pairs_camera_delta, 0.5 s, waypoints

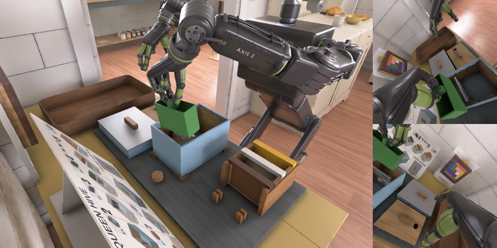R -106 -224 858, 0 82 57, -75 38 -54, 96, tips 15 -12 123, 23 106 124, 6 106 125, -10 40 66, -21 39 60. L -36 -65 616, 6 85 53, 74 31 -59, 8, tips 15 -35 124, 24 -58 125, 7 -58 125, -11 -42 56, -22 -42 51. Base. Camera 549, 0 -82 -57

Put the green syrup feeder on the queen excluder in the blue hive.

R: position x=+0 y=+0 z=+0 thumb thumb_x=+0 thumb_y=+0 thumb_z=+0 index index_x=+0 index_y=+0 index_z=+0 ring ring_x=+0 ring_y=+0 ring_z=+0 little little_x=+0 little_y=+0 little_z=+0 | L: position x=-10 y=-8 z=+16 rotation rx=+0.4 ry=+5.9 rz=+3.3 grip=-8 thumb thumb_x=+0 thumb_y=-7 thumb_z=-2 index index_x=-1 index_y=+3 index_z=-2 middle middle_x=+0 middle_y=+3 middle_z=-1 ring ring_x=+0 ring_y=+0 ring_z=+0 little little_x=+1 little_y=+1 little_z=+1 | base forward=+0 left=+0 turn_left=+0.0
